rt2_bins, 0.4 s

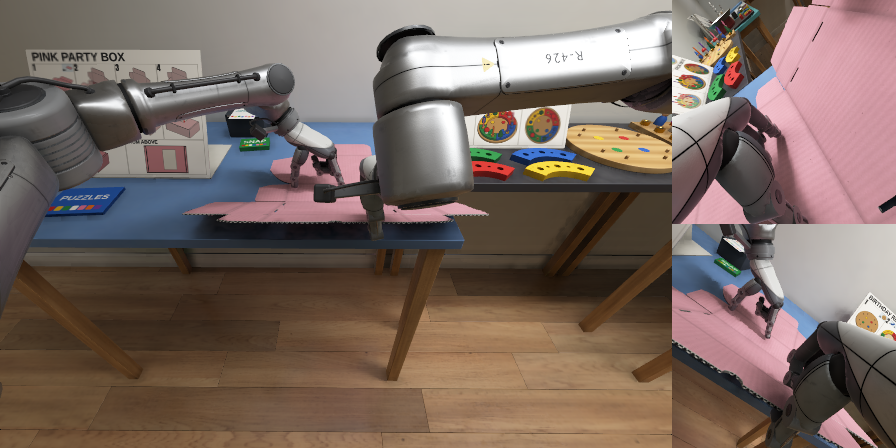R 505 -57 902, 19 0 -98, 98 1 19, 4, tips 15 22 122, 21 36 82, 7 47 81, -11 43 71. L 715 41 822, 0 0 -100, 0 100 0, 70, tips 9 6 133, 17 -111 134, 7 -47 81, -11 -43 72. Base. Head 0 41. Camera 141 0 1206, 75 0 -66, 0 -100 0

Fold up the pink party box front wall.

0 126 127 124 128 128 128 248 128 128 128 128 128 128 128 128 128 128 128 128 116 127 152 128 128 131 74 128 131 128 127 130 129 128 128 128 128 128 128 128 128 128 128 128
